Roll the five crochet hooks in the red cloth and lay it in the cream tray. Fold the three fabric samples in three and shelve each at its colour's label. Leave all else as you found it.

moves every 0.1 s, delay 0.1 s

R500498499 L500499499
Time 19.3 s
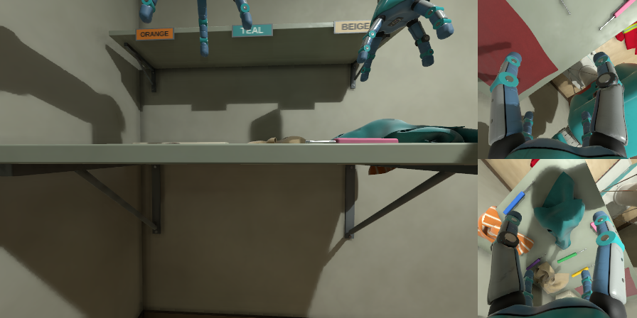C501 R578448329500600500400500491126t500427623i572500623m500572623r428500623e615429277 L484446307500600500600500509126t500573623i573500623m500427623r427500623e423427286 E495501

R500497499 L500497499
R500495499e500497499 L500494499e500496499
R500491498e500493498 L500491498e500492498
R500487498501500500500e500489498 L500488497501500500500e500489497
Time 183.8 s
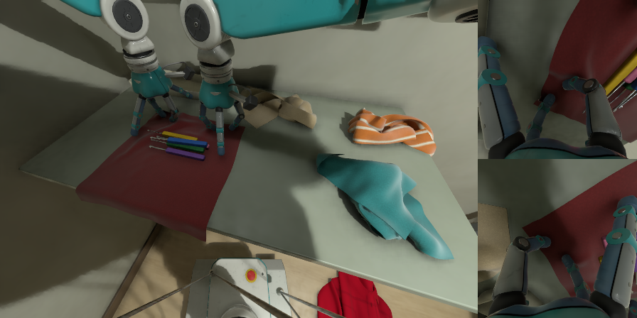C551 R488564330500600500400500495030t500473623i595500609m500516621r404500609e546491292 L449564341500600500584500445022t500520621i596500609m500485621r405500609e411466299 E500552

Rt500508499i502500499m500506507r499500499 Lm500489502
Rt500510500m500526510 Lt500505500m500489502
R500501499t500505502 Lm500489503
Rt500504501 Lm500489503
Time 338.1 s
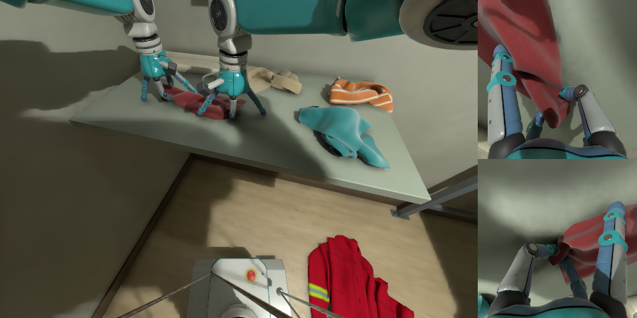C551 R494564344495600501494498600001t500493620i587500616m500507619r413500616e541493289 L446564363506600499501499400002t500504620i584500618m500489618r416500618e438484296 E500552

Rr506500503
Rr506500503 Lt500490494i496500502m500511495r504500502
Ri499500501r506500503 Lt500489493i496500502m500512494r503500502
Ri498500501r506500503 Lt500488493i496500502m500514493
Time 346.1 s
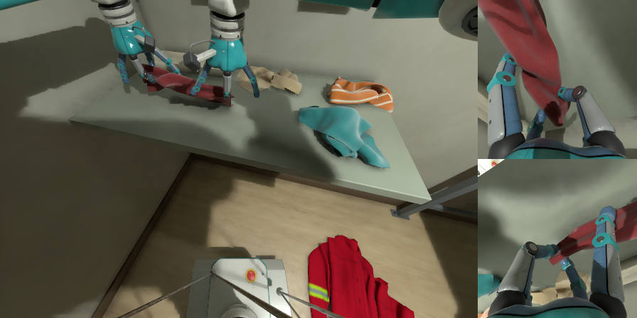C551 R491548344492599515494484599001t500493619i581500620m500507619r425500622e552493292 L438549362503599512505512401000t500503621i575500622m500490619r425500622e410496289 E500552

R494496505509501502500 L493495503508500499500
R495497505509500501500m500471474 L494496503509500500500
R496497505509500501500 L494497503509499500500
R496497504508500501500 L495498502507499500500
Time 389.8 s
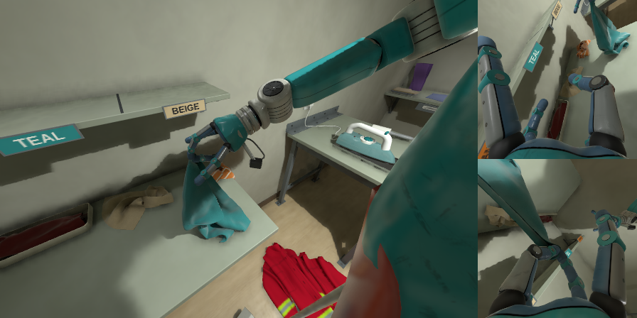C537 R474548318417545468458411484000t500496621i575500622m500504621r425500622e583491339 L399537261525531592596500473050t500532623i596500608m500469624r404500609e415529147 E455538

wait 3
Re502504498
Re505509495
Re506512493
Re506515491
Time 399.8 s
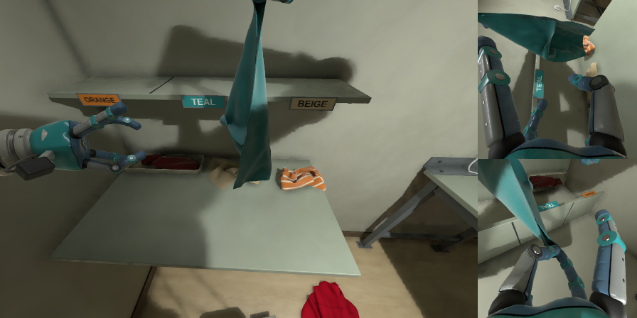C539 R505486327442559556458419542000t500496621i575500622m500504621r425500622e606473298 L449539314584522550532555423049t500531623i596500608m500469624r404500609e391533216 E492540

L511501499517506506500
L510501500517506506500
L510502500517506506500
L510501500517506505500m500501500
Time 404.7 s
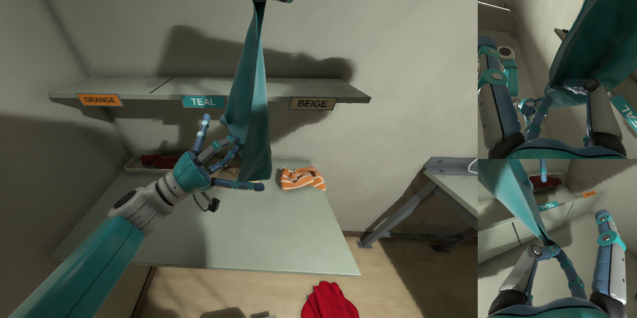C539 R505486327442559556458419542000t500496621i575500622m500504621r425500622e606473298 L497542316580465549506586551029t500521623i596500609m500479623r407500612e443543220 E492540

L509493505
hold
hold
L500499499
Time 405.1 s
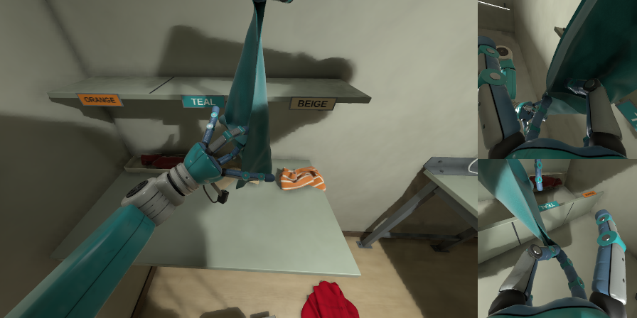C539 R505486327442559556458419542000t500496621i575500622m500504621r425500622e606473298 L502539319580465549506586551030t500522623i596500608m500479623r407500612e444542223 E492540

hold
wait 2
L499498500t500499500m500501500
L499498501t500492497i498500502m500511496r497500498
L499498502t500497500i500500501m500503500r496500497
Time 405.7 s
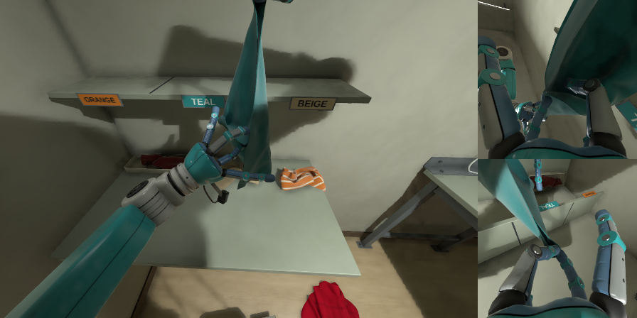C539 R505486327442559556458419542000t500496621i575500622m500504621r425500622e606473298 L501539319580466549505586551030t500522623i596500608m500479623r407500612e444542223 E492540

L500498502t500496500m500504500
Lt500498502m500501502
Lt500496501m500503501
Lt500495500i501500499m500504500
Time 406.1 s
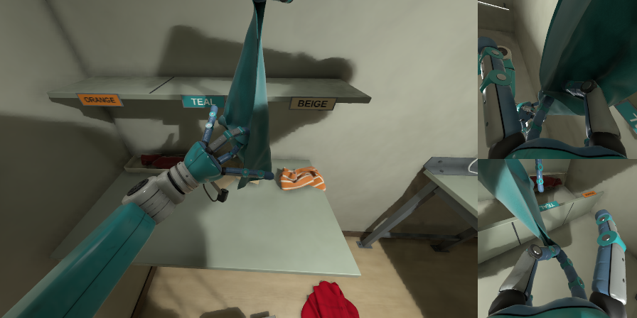C539 R505486327442559556458419542000t500496621i575500622m500504621r425500622e606473298 L501539320580466549505586551020t500517623i595500609m500484623r405500610e444542224 E492540

Lt500494500m500505500
Lt500494500m500505500
Lt500495500m500505500
Lt500494500m500505500
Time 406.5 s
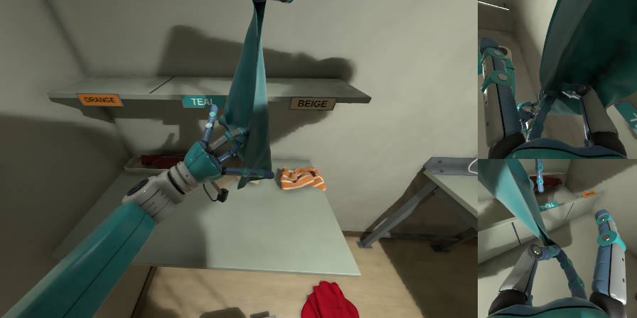C539 R505486327442559556458419542000t500496621i575500622m500504621r425500622e606473298 L501539320580466549505586551009t500511623i595500610m500488623r405500610e444542224 E492540

Lt500494500m500506500
Lt500495500m500506500
Lt500494499m500507501
Lt500494499m500509501
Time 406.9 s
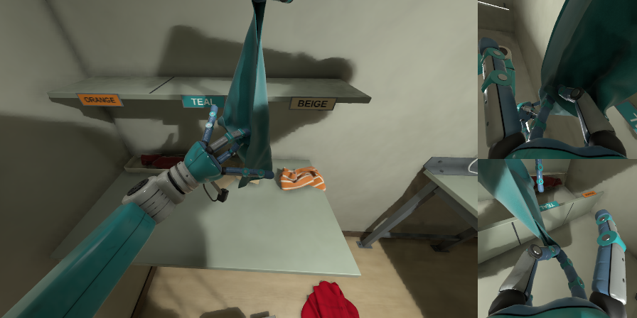C539 R505486327442559556458419542000t500496621i575500622m500504621r425500622e606473298 L501539320580466549505586551000t500505624i595500610m500492625r405500610e444542224 E492540

Lt500493497m500513497
Lt500482488i499500500m500528482r501500500
Lt500471477i497500502m500543464r503500503
Lt500467472i495500504m500547455r506500504
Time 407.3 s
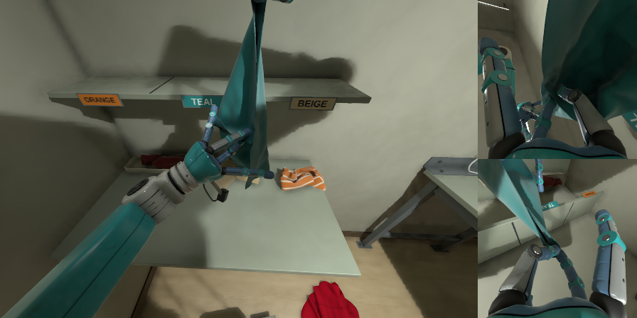C539 R505486327442559556458419542000t500496621i575500622m500504621r425500622e606473298 L501539320580466549505586551000t500505625i594500610m500495627r405500610e444542224 E492540

Li495500504m500545456r506500504
Li497500503r505500504
L500498499i498500502r506500504
Li498500501r506500504
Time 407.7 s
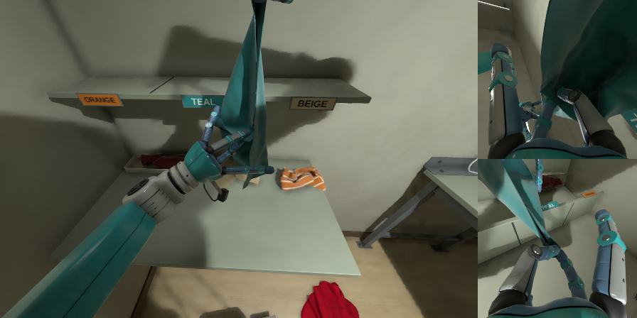C539 R505486327442559556458419542000t500496621i575500622m500504621r425500622e606473298 L501539320580465549506586551000t500503624i587500616m500496626r412500615e444542224 E492540

Li498500501r505500503
Lr504500502
Lr504500502
Lr504500502
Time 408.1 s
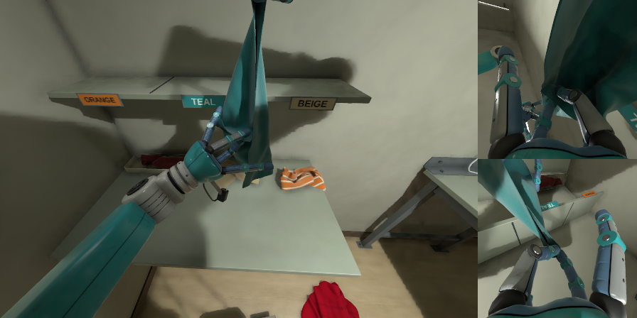C539 R505486327442559556458419542000t500496621i575500622m500504621r425500622e606473298 L501539320580466549505586551000t500503624i581500620m500496627r418500619e444542224 E492540

Lr504500502
hold
Lr503500501
hold
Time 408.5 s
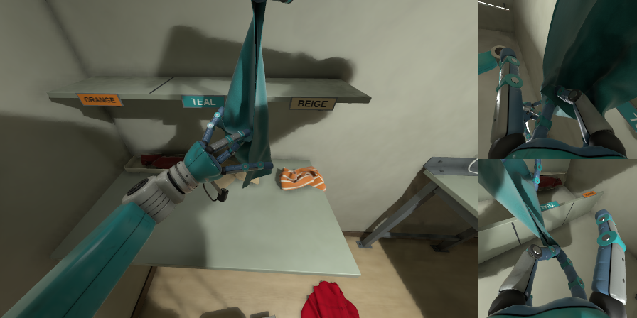C539 R505486327442559556458419542000t500496621i575500622m500504621r425500622e606473298 L501539320580466549505586551000t500503624i580500620m500496627r422500621e444542224 E492540

Lr502500501
hold
hold
hold
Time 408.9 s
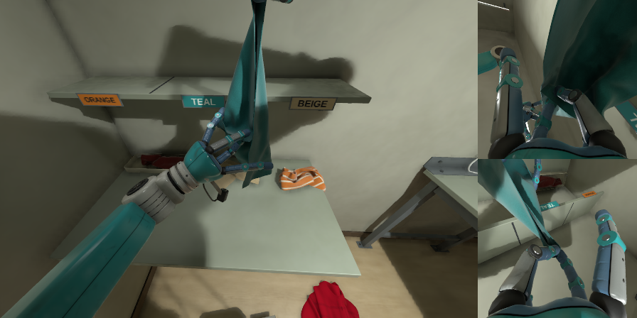C539 R505486327442559556458419542000t500496621i575500622m500504621r425500622e606473298 L501539320580466549505586551000t500503624i580500620m500496627r424500622e444542224 E492540

hold
hold
hold
R500494499501501501500 L494492499498500500500
R500490499502502501500 L487486499496499501500
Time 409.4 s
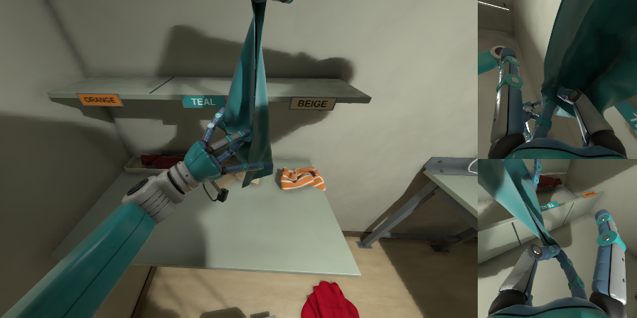C539 R505486327442559556458419542000t500496621i575500622m500504621r425500622e606473298 L501539320580466549505586551000t500503624i580500620m500496627r424500622e444542224 E492540

R499486498502502502500 L479480499494498502500
R498483498502502502500 L474475499493497502500
R499482499503503503500 L472471499492497502500
R499481499503503503500 L472470499492497502500
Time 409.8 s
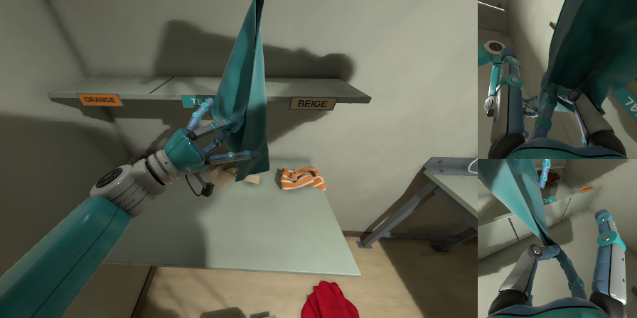C539 R505481327442556559461417541000t500496621i575500622m500504621r425500622e605471298 L493532320579472554502590544000t500503624i580500620m500496627r425500622e436544220 E492540

R498482499503503502500 L473469500492497502500e460498501
R498482499503503502500 L475468501492497501500e458495506
R498481500503503503500 L476467502492497501500e461492508
R499482501503503503500 L477467502492497501500e466490510
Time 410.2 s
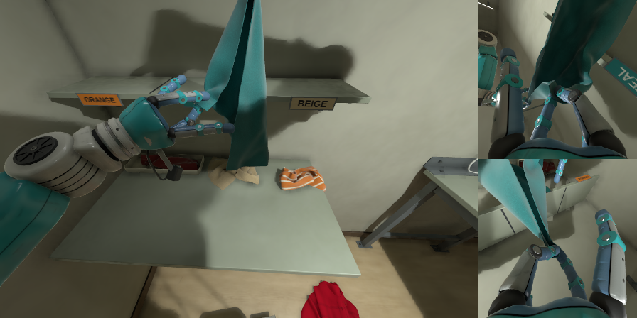C539 R504474327443551565466414538000t500496621i575500622m500504621r425500622e603469300 L481519320577482561497595532000t500503624i580500620m500496627r425500622e419543220 E492540

R499483501503503502500 L477467503492497500500
R498483501503503502500 L478466505492497500500
R498483501503503502500 L479465506492497500500
R498483501503503502500 L481465507492496500500
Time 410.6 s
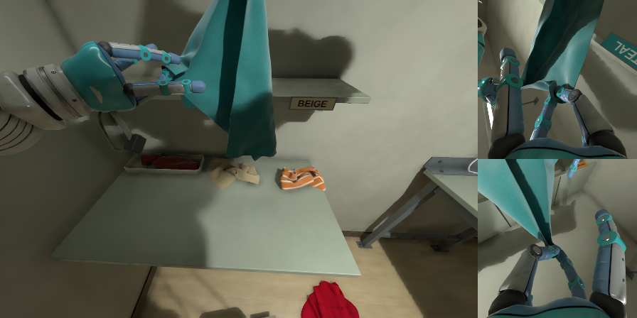C539 R503467328444546569471411536000t500496621i575500622m500504621r425500622e600466301 L471506322575490566494598521000t500503624i580500620m500496627r425500622e406539225 E492540

R499482501503502503500 L482464508492496500500t500470474
R499482501503502503500 L483464507492496500500e498491524
R500484502503503502500 L484464507491496500500e498489526
R499485502503503502500 L484463507491496500500e496485528
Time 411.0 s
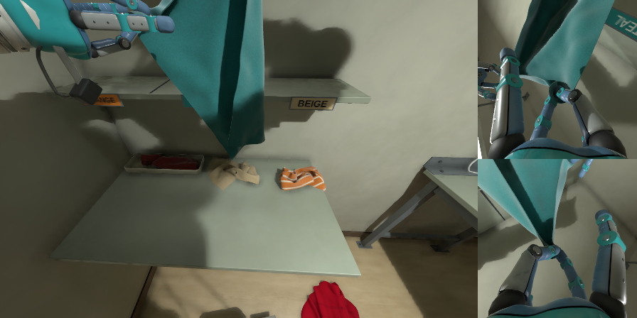C539 R503459329445541573476409533000t500496621i575500622m500504621r425500622e598463302 L463491326571499571493599509000t500502624i580500620m500496627r425500622e404535233 E492540

R499484503503503502500 L485463507492496500500
R500484504503503502500 L488464506493496500500
R500484503502502502500 L490463506494496500500
R499483503503502502500 L491461507494496501500
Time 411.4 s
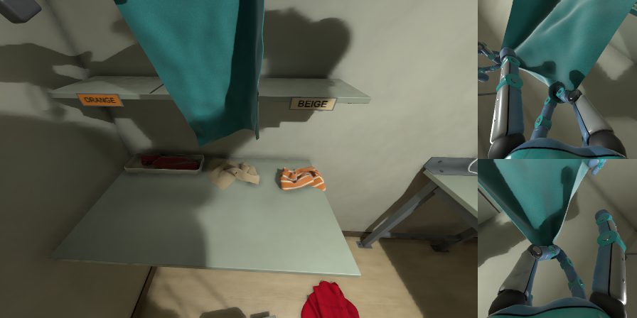C539 R503454331448537577480407530000t500496621i575500622m500504621r425500622e596461302 L456476329566508574493600496000t500502624i580500620m500495627r425500622e401527246 E492540

R499483504503502501500 L491461508495496502500
R499484504503503501500 L491461508495496502500
R498484505503503502500 L492461508495496502500
R498485506503502502500 L494461508496496503500e498463528
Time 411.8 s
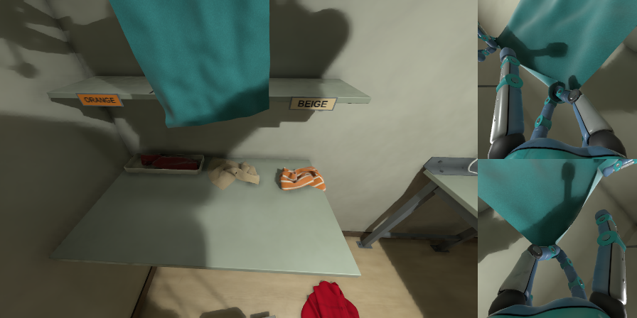C539 R502447333450532580483405527000t500496621i575500622m500504621r425500622e594458303 L452460333562515577491599488000t500502624i580500620m500495627r425500622e398513260 E492540

R499485506503502502500 L496461508496496503500m500546455
R500484505503503502500 L497461509496497503500
R500487504 L498468507497498503500
R500491503502501501500 L498477504498498502500
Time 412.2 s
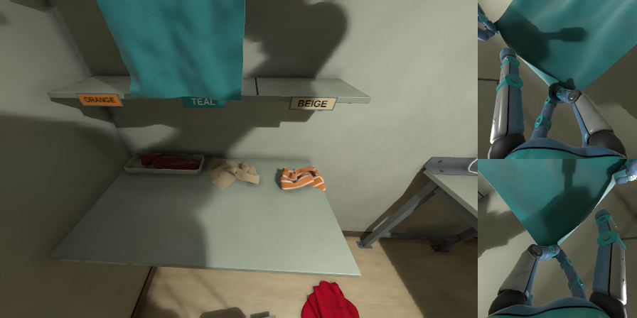C539 R501441336452528583486404524000t500496621i575500622m500504620r425500622e592455303 L450444337557523579487597481000t500502624i580500620m500495627r425500622e397496271 E492540

R500494501 L499487501
L501494499
hold
hold
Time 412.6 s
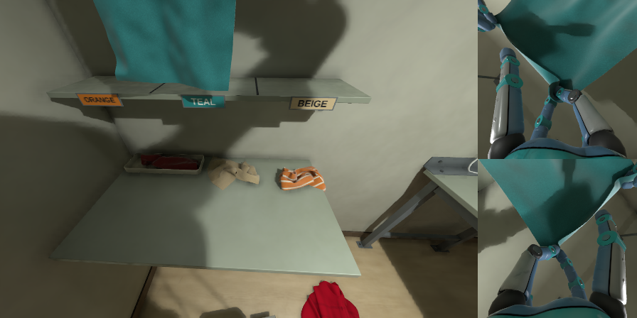C539 R501439337452526584487403523000t500496621i575500622m500504620r425500622e591455304 L449438339555526579486597478000t500502623i580500620m500495627r425500622e397489274 E492540

hold
hold
R501498498 L500498498
hold
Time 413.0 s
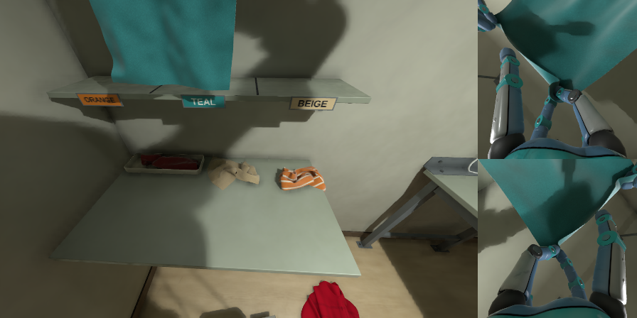C539 R501439337452526584487403522000t500496621i575500622m500504620r425500622e592455304 L449438339555526579486597479000t500502623i580500620m500495627r425500622e397489274 E492540

hold
L500498498
hold
hold
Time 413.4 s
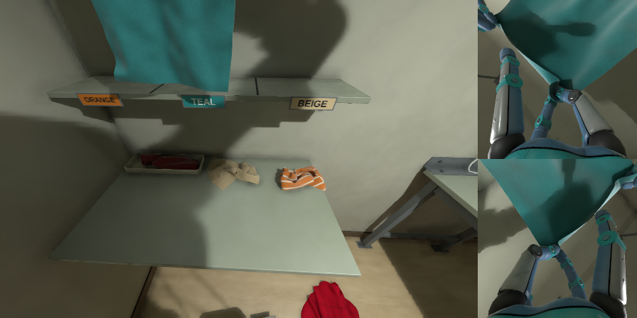C539 R501439337452526584487403522000t500496621i575500622m500504620r425500622e592455304 L449438338555526579486597479000t500502623i580500620m500495627r425500622e397489274 E492540

E501496
E506476
E514445
E522415
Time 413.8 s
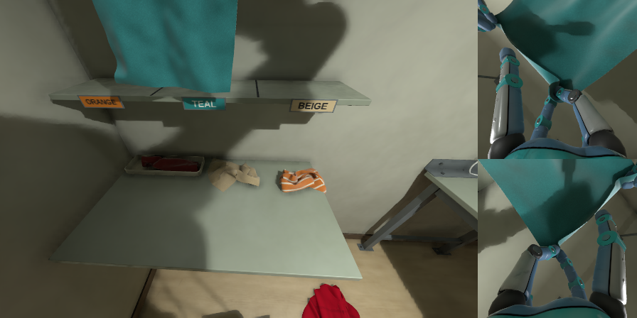C538 R502439337453526584488403523000t500496621i575500622m500504620r425500622e592455303 L450439338556526579486597479000t500502623i580500620m500495627r425500622e397490274 E492538

E526398
E524402
E518427
hold
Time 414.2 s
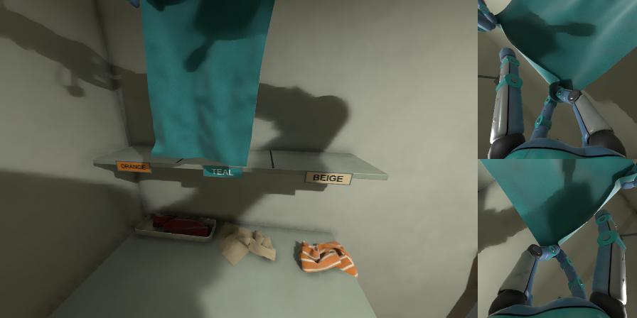C516 R513449333461526589490403524000t500496621i575500622m500504620r425500622e599465290 L461448339563526573484597480000t500502623i581500620m500495627r425500622e402500281 E498516

hold
hold
hold
hold
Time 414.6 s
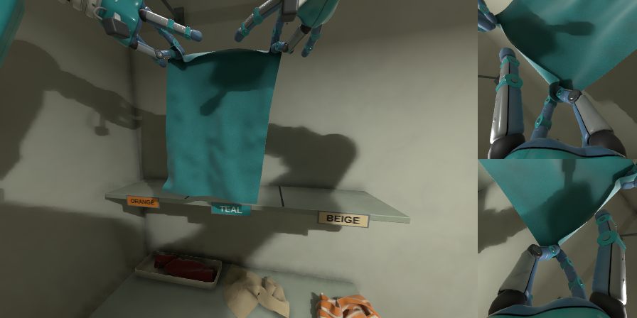C508 R517453332465526590491403524000t500496621i575500622m500504620r425500622e601469286 L465452340566526571483597481000t500502623i581500620m500495627r425500622e404503284 E500508

hold
hold
hold
hold
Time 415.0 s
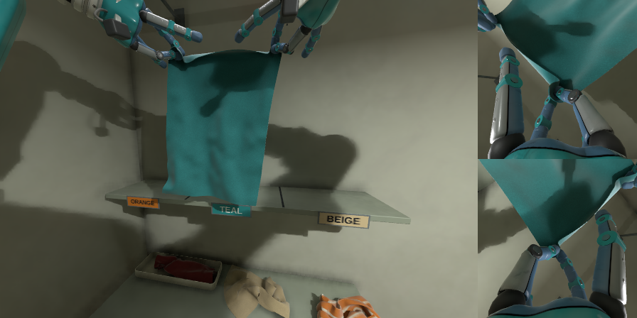C507 R517453332465526590491403524000t500496621i575500622m500504620r425500622e601469286 L466452340566526571483597481000t500502623i581500620m500495627r425500622e404503284 E500508

hold
hold
hold
hold
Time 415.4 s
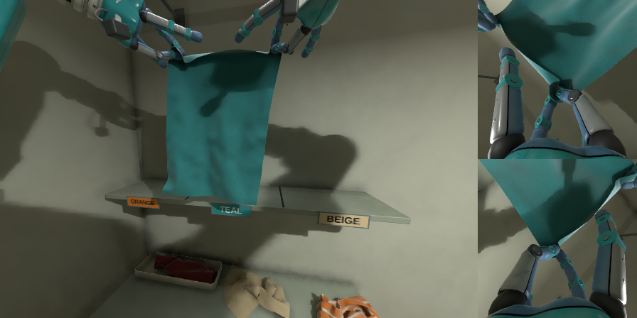C507 R517453332465526590491403524000t500496621i575500622m500504620r425500622e601469286 L466452340566526571483597481000t500502623i581500620m500495627r425500622e404503284 E500508

hold
hold
R501498503500501500500 L500499503500499501500
R502498509500502500500e502496499 L501500509500498501500
R503498515500502500500e500499500 L503500516500498500500
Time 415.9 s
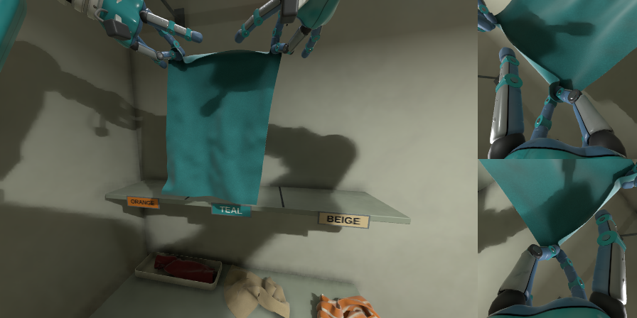C507 R517453333465526590491403524000t500496621i575500622m500504620r425500622e601469286 L466452341565526571483597481000t500502623i581500620m500495627r425500622e404503284 E500508

R504498520500503500500e498501501 L505501520500497500500
R504499522500503500500 L505501522500497500500
R504498522500503500500 L504501521500497500500
R504498521500503500500 L504501520501497500500
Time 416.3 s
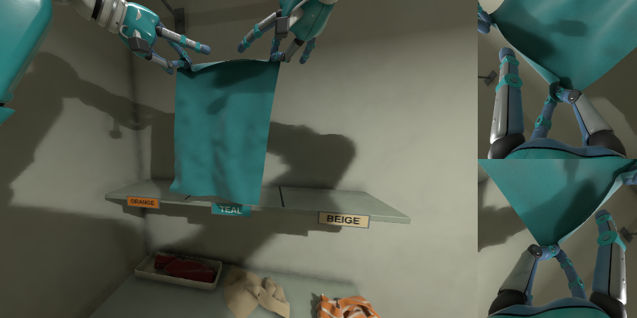C507 R518452341469526591492403525000t500496621i575500622m500504620r425500622e601468286 L467453350563526573483596480000t500502623i581500620m500495627r425500622e407502286 E500508

R505499521500503500500 L504502520500497500500
R506499521500503500500 L504502520500497500500
R505499522501503500500 L504502520500497499500
R504498521501503500500 L503502521500497499500
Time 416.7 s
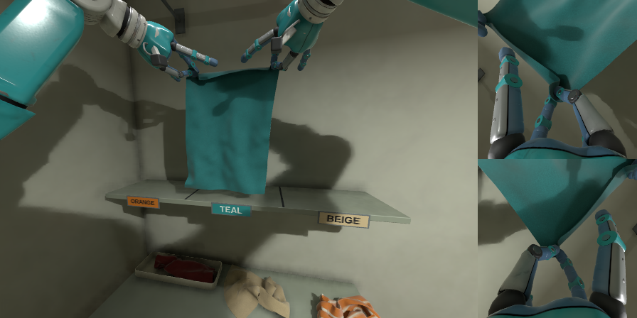C507 R521453351473527592493404526000t500496621i575500622m500504620r425500622e599469287 L469455359559526576484596479000t500502623i581500620m500495627r425500622e411500287 E500508

R505498520500503500500 L503501520500497500500
R505498520500503500500 L504501520501496500500
R505499521500503500500 L505502521501496500500
R505500521500503500500 L504503522500497500500
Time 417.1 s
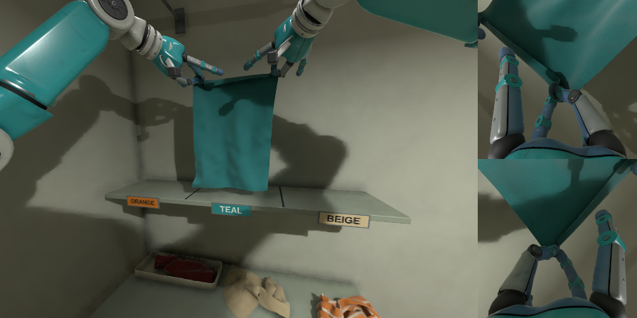C507 R522453361477526594494404526000t500496621i575500622m500504620r425500622e596469288 L471456369556526579485597479000t500502623i581500620m500495627r425500622e414498289 E500508

R504502521501503500500e494499502 L504503521500497500500
R504503521501503500500 L504503521500497500500
R505502520 L504502522500497500500
R505503519500502500500 L505502521500497500500
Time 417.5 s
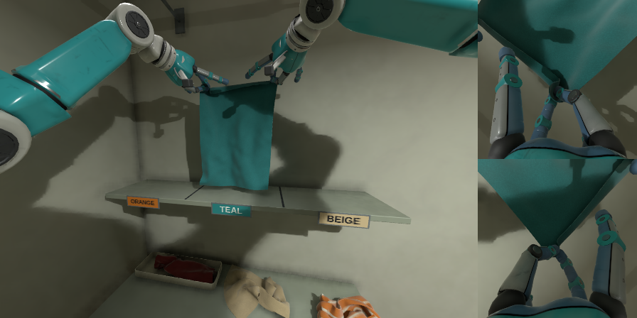C507 R524454371481526595495403526000t500496621i575500622m500504620r425500622e593469289 L473459379553526581486597478000t500502623i581500620m500495627r425500622e419494290 E500508

R504504519500503500500 L504503519500497500500
R503503516 L502503516
R502501511500502500500 L502501511
R501500504 L501499504501499500500
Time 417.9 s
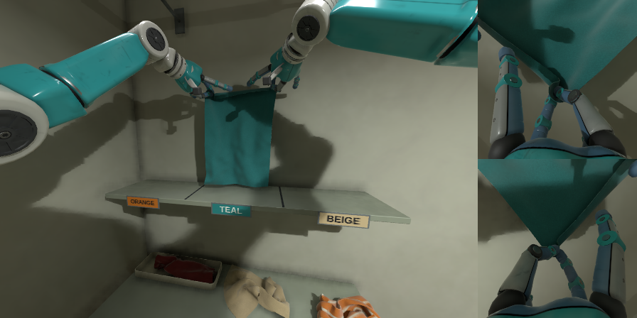C507 R526457380483526595495404526000t500496621i575500622m500504620r425500622e589470290 L475460388550526582487596477000t500502623i581500620m500495627r425500622e424490291 E500508

L500498499
R501498498
hold
hold
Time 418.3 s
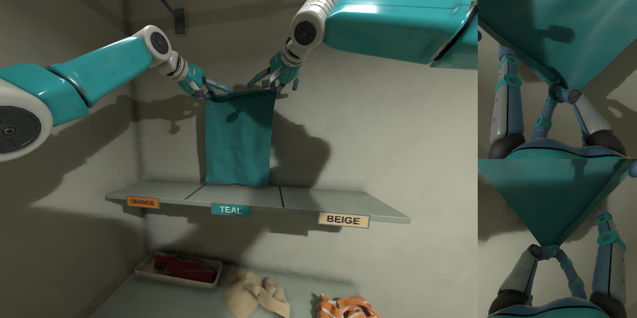C507 R526457381484527595496404526000t500496621i575500622m500504620r425500622e588470291 L475461390549526583487597478000t500502623i582500620m500495627r425500622e425489292 E500508

hold
hold
hold
hold
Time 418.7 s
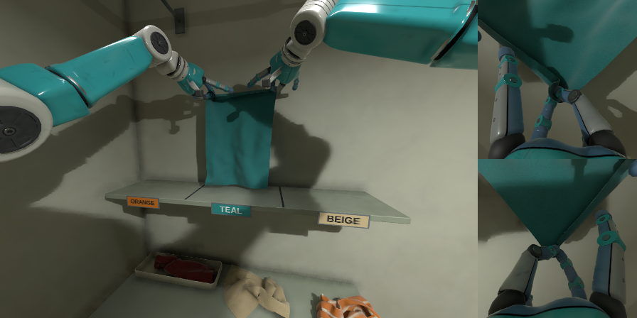C507 R526457382484527595496404526000t500496621i575500622m500504620r425500622e588470291 L475461390549526583487597478000t500502623i582500620m500495627r425500622e425489292 E500508

hold
hold
hold
hold
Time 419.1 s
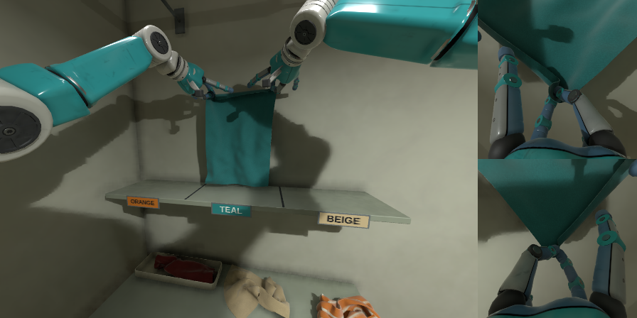C507 R526457381484527595496404526000t500496621i575500622m500504620r425500622e588470291 L475461390549526583487597478000t500502623i582500620m500495627r425500622e425489292 E500508

hold
hold
hold
hold
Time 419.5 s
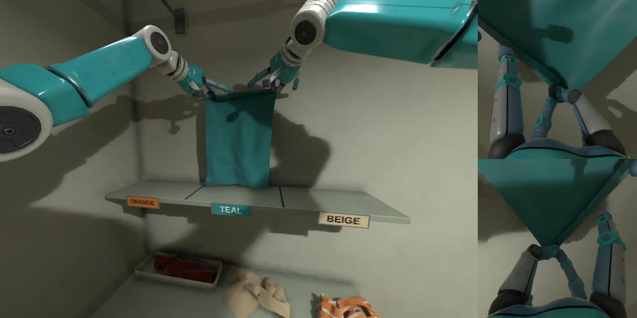C507 R526457381484527595496404526000t500496621i575500622m500504620r425500622e588470291 L475461390549526583487597478000t500502623i582500619m500495627r425500622e425489292 E500508

hold
hold
hold
hold
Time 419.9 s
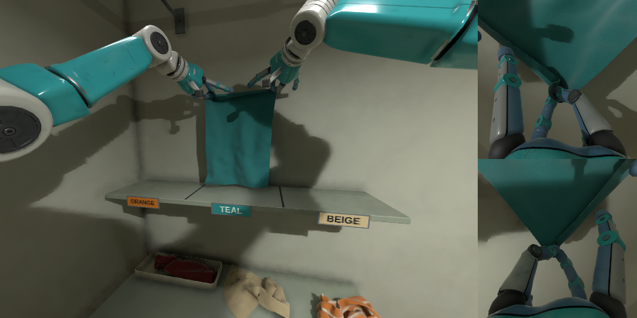C507 R526457381484527595496404526000t500496621i575500622m500504620r425500622e588470291 L475461390549526583487597478000t500502623i582500619m500495627r425500622e425489292 E500508

hold
hold
hold
hold
